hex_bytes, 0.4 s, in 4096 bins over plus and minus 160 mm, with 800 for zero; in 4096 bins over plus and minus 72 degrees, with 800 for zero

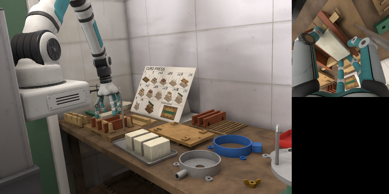R -201 334 1274, 7 100 -1, 83 -5 55, 77, tips 0 -80 148, 41 -13 147, 14 24 151, -17 27 152, -111 -36 130. Base. Camera 423, -2 21 98, 100 9 0

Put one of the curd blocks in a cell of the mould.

8077F98108008008006C48007AD7EF80080080082E8217F27CC82B7EF800800800800800800
